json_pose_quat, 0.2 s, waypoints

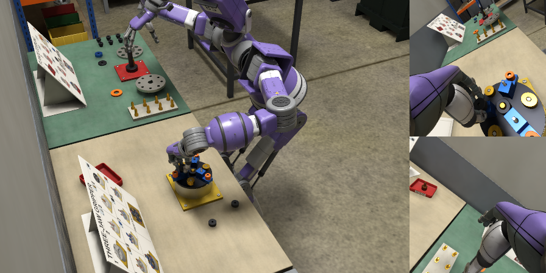R 422 -156 332, 0 0 -100, 100 0 0, 96, tips 15 -12 123, 21 106 124, 4 106 125, -13 107 122. L 483 356 118, 0 0 -100, -24 97 0, 18, tips 15 -29 124, 25 -63 125, 6 -61 125, -10 -41 60. Base. Camera 887 1447 1211, -32 -70 -64, -90 43 -2
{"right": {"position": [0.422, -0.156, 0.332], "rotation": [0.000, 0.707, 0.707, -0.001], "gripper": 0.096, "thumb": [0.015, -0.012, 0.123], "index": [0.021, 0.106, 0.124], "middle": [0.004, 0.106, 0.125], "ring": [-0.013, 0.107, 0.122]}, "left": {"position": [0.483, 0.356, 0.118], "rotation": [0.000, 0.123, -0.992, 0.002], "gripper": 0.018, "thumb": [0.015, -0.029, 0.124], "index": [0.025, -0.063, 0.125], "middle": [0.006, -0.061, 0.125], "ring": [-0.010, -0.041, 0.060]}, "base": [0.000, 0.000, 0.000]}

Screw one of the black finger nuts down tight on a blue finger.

{"left": {"position": [0.484, 0.356, 0.118], "rotation": [0.002, -0.047, -0.999, -0.003], "gripper": 0.003, "thumb": [0.019, -0.066, 0.107], "index": [0.021, -0.042, 0.117], "middle": [0.006, -0.045, 0.117], "ring": [-0.010, -0.042, 0.057]}}
